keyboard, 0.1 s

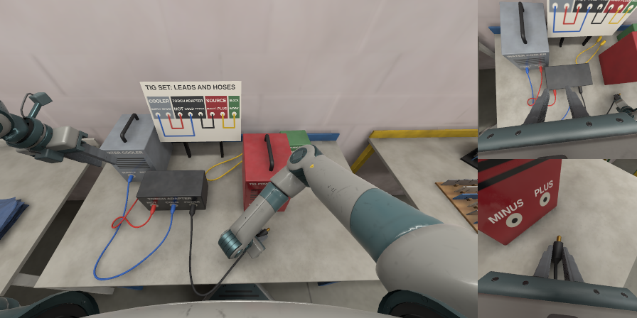R 104 812 246, 48 80 35, 59 0 -81, 24. L -415 429 349, 16 92 35, 98 -18 3, 42. Base. Head 0 50. Camera 1649, 0 77 64, 100 0 0

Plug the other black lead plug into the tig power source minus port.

R> r8 x24
